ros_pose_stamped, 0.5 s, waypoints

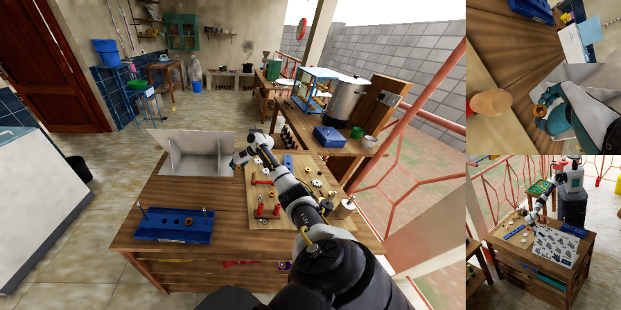R 543 -512 847, 34 -21 -92, 42 91 -5, 23, tips 15 28 124, 24 69 125, 6 64 125, -10 42 57, -21 40 51. Base. Head -40 36. Camera 86 -62 1432, 59 -52 -62, -64 -76 3
pose: {position: {x: 0.5429, y: -0.5122, z: 0.8473}, orientation: {x: 0.205, y: 0.958, z: -0.068, w: 0.191}}
gripper: {position: 0.0232}
thumb: {thumb_x: 0.0146, thumb_y: 0.0280, thumb_z: 0.1238}
index: {index_x: 0.0238, index_y: 0.0685, index_z: 0.1252}
middle: {middle_x: 0.0064, middle_y: 0.0638, middle_z: 0.1245}
ring: {ring_x: -0.0097, ring_y: 0.0420, ring_z: 0.0567}
little: {little_x: -0.0214, little_y: 0.0403, little_z: 0.0515}
base: {forward: 0.0000, left: 0.0000, turn_left: 0.000}
head: {pan: -0.700, tilt: 0.620}

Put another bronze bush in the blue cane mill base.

pose: {position: {x: 0.5247, y: -0.4513, z: 0.8595}, orientation: {x: 0.301, y: 0.953, z: -0.005, w: 0.038}}
gripper: {position: 0.0090}
thumb: {thumb_x: 0.0167, thumb_y: 0.0444, thumb_z: 0.1191}
index: {index_x: 0.0219, index_y: 0.0564, index_z: 0.1221}
middle: {middle_x: 0.0064, middle_y: 0.0582, middle_z: 0.1224}
ring: {ring_x: -0.0098, ring_y: 0.0421, ring_z: 0.0564}
little: {little_x: -0.0215, little_y: 0.0415, little_z: 0.0509}
base: {forward: -0.0001, left: 0.0002, turn_left: -0.001}
